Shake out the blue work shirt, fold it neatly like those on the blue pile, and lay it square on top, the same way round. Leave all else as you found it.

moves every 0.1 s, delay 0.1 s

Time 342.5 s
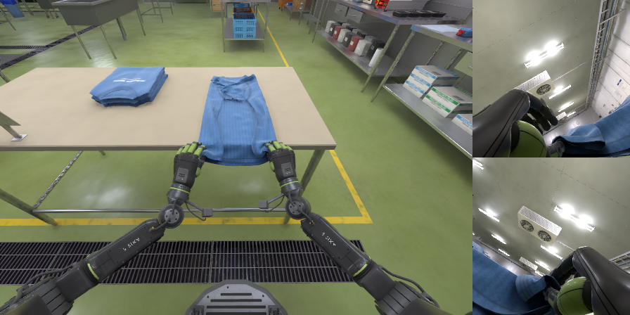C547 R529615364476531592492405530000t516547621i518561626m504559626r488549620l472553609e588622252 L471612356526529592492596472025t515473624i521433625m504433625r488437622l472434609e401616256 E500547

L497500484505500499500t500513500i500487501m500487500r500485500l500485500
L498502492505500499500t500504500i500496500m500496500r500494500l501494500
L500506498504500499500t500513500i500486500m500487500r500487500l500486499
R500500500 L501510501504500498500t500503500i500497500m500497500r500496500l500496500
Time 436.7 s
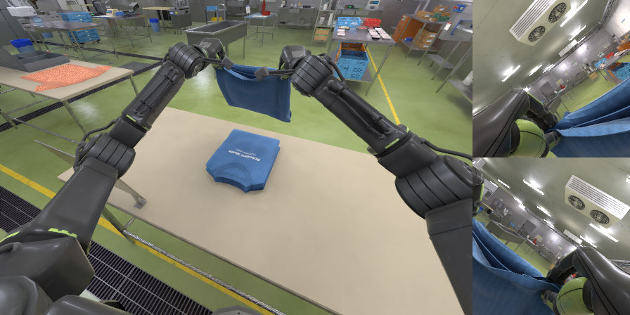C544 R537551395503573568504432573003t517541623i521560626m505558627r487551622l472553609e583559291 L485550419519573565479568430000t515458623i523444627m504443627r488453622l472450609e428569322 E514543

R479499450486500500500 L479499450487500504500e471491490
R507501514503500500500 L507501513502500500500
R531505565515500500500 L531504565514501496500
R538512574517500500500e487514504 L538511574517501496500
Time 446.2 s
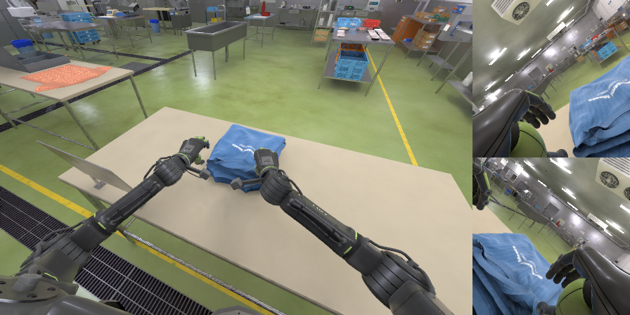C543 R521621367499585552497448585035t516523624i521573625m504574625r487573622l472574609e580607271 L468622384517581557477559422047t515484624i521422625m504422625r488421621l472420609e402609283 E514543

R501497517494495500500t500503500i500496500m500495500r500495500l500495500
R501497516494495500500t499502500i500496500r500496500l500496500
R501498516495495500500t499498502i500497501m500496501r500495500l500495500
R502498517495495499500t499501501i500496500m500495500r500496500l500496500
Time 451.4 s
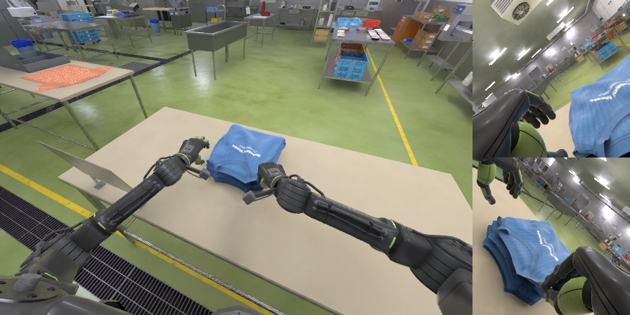C543 R524625349494594534485465592000t514545622i522552626m503551625r487551622l473553609e597593271 L468622384517581557477559422047t515484624i521422625m504422625r488421621l472420609e402609283 E514543

R508492495502502500500i500499500
R505495497t500499500
R502498498
hold
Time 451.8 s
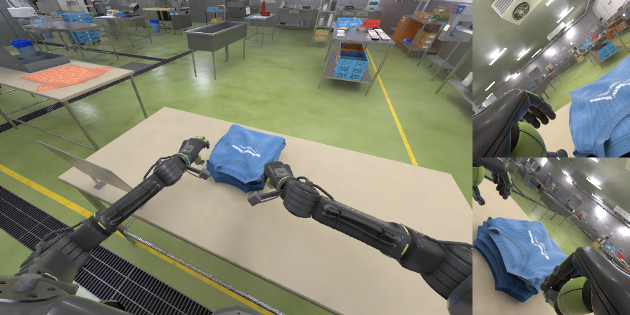C543 R527622347495593537488463592000t514545622i523551626m503551626r487551622l473553609e600593269 L468622384517581557477559423047t515484624i521422625m504422625r488421621l472420609e402609283 E514543

hold
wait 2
Rm500499500 Lt516492501i501489500m500495502
Lt541473494i502467495m499476503r499488501l499496499
Lt552451478i504447482m500453496r498464497l496488497
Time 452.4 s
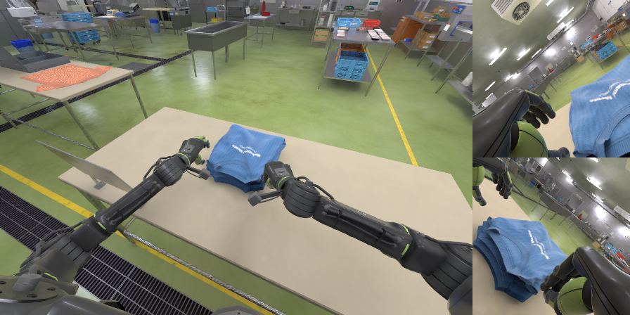C543 R527622347495593537488463592000t513544622i523551626m503551626r487551622l473553609e600593269 L468622384517581557477559423048t524481625i521416625m504419626r487421622l472420609e402609283 E514543

Rm500499499 Lt537437461i504453477m500439481r496445484l491470488
Rt501501500 Lt498435455i503472482r496453480l490465480
Lt485457469i502489491m500477485r498476485l493472481
Lt488480484i501492492m500490491r499490491l497487488
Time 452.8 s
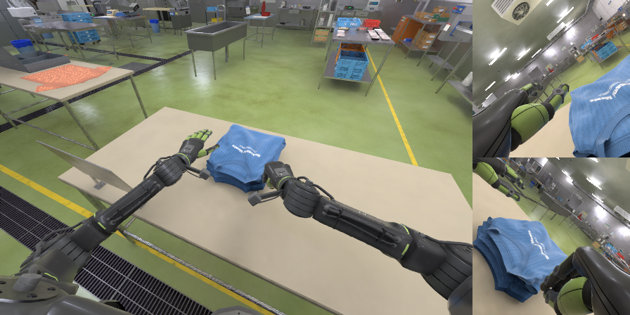C543 R527622347495593537488463592000t513544622i523551626m503551625r487551622l473553609e600593269 L468622384517581557477559423034t566408583i526363603m504356611r483364606l462387595e402609283 E514543

Ri499498500 Lt495493494m500493493r499493493l499495494
Rt501500500i500501500 Lt498498498m500495495
Rt512506498i502513503m500504502r500501500 Lt498499501
Rt533517491i506545501m498531508r499511504l497505501 Lr500499499
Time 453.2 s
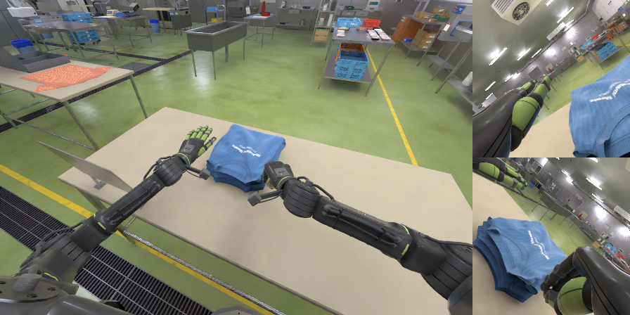C543 R527622347495593537488463592000t514544622i523552626m503551625r487551622l473553609e600593269 L468622384517581557477559423029t556396573i526357597m504347603r482356598l460378585e402609283 E514543

Rt544530478i508572486m499570500r495549503l490523502
Rt536540466i504574470m501587480r495576489l486548493 Lt501501500
Rt511544459i500550471m503569470r497576473l490555482 Lt499500500
Rt498531471i497521483m503530481r500543477l496544476
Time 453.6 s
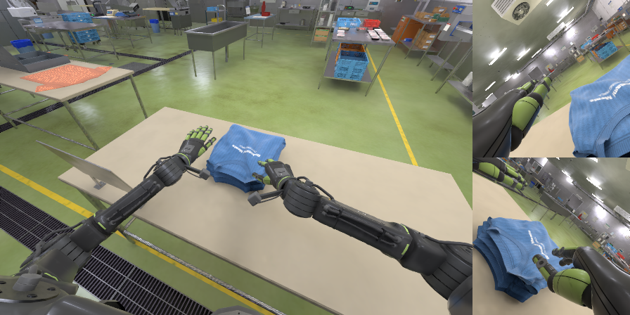C543 R527622347495593537488463592036t563579596i530629611m502631621r482613621l460588608e600593269 L468622384517581557477559423030t556396574i526356597m504347602r482355598l460378585e402609283 E514543

Rt491517484i498506494m501510491r501516487l500523482 Lt499500500
Rt495506496i498500499m500505494r500506493l502510491
R500499500t498503497r500505495l501504496 L501498499
R500500504t499501500i500502497 L504499503499500500500
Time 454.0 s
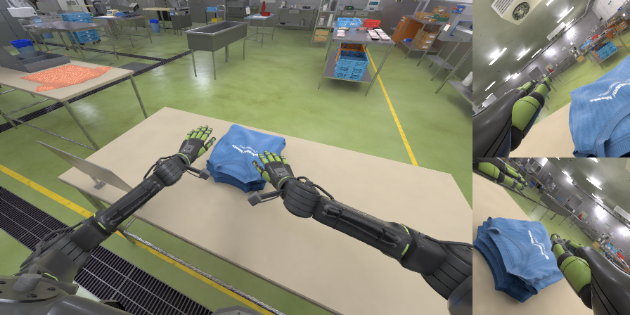C543 R527622347495593537488463592027t556604574i527640601m504652604r483642600l460622586e600593269 L468622384517581557477559423030t555396574i526356597m504347602r482355598l460378585e402609283 E514543

R499501509501501500500t500500501i500504495m500501499l500502498 L507501507498501501500
R499503515501502500500l500502498 L510502512497501501500
R499504520501503501500l500501498 L513503515497501501500
R499505522501503501500l500501499 L514504516497501501500
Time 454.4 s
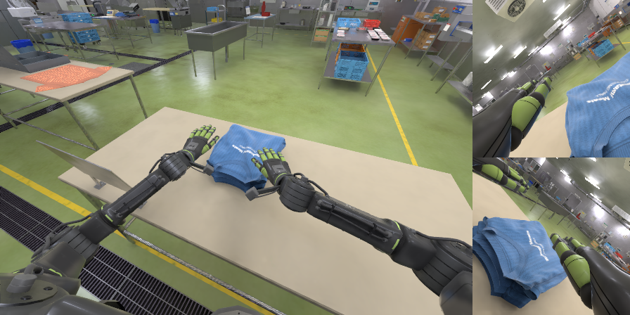C543 R527623353496593538490462592030t556604574i526643597m504654602r483645598l460624584e598593271 L471623388516583553476556421030t555396574i526356597m504347602r482355598l460378585e405608287 E514543

R499506521501503500500t501500500e488499510 L514505515496500501500
R499506520501502500500l500501499 L513505514496500501500
R499507519501502500500l500501499 L513505514497501502500
R500507519501503500500 L512506514497501502500
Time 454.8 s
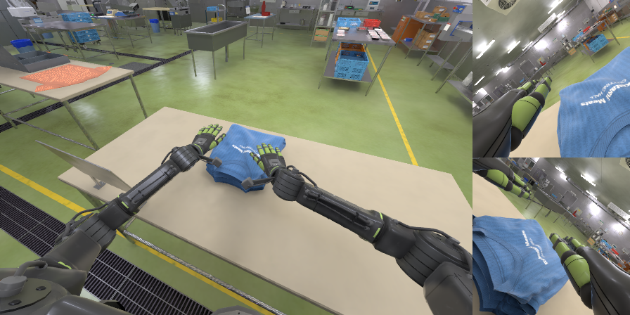C543 R526626363497592539494461592030t557603574i526643596m504654602r483645598l460624584e592593275 L477626395515586548474550418030t555396574i526356597m504347602r482355598l460378585e412607295 E514543

R500507519501503500500t499501500 L512507513497501501500
R500508519502503500500 L512508513496501501500
R501509519502503500500 L511508513496500501500
R502509518501503500500t496501500 L510508512497500501500
